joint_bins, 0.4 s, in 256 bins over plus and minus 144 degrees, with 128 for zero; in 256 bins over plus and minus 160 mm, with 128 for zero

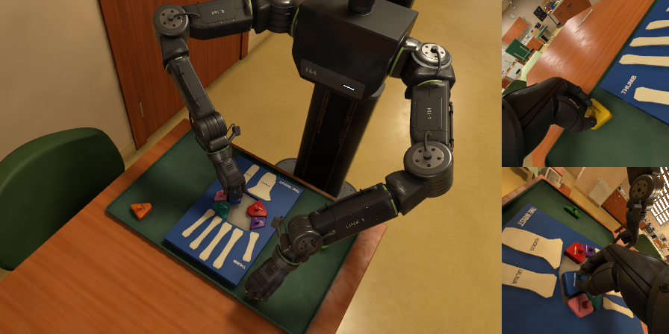R joints 90 45 -117 108 86 -25 -6, 471 -84 50, 1 4 -100, 37 93 4, 4, tips 12 31 105, 19 48 105, 5 48 106, -8 36 47, -19 35 43. L joints 85 25 -113 68 70 -33 40, 662 115 35, 0 0 -100, -94 34 0, 18, tips 12 -24 105, 20 -54 105, 5 -55 106, -9 -33 56, -18 -33 50. Torso joints 669. Base. Camera 1009 244 948, -55 -29 -78, -54 84 6

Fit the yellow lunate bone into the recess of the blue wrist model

127 129 128 128 129 128 126 0 128 128 128 128 128 128 128 128 128 128 128 128 128 128 128 128 128 128 128 128 128 128 57 128 128 128 128 128 128 128 128 128 128 128 128 128 128 128 128 128 128 128
